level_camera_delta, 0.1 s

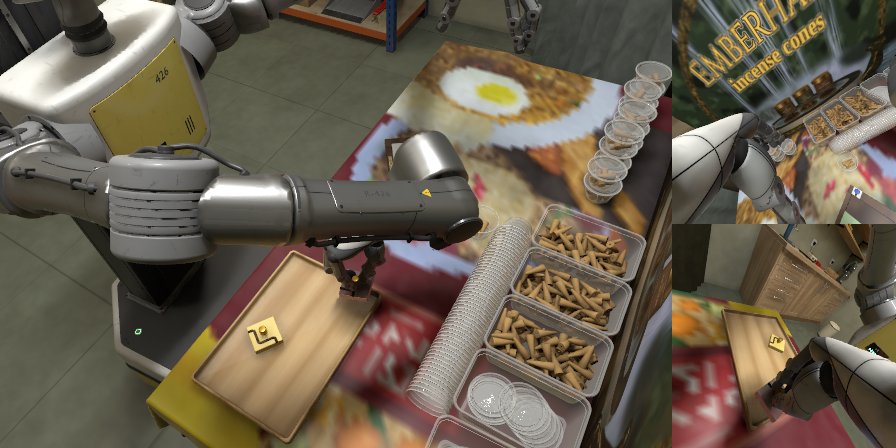R -21 678 431, 0 100 0, -99 0 -16, 2, tips 17 40 134, 26 59 136, 6 57 135, -11 46 60. L 183 430 693, 0 100 0, -89 0 45, 104, tips 9 10 133, 25 -112 135, 7 -113 135, -11 -113 131. Camera 754, -6 78 62, 100 8 0

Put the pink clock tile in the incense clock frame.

R504495509500487500498t499512496i497489496m500499499r500499501 L500500500500500500500
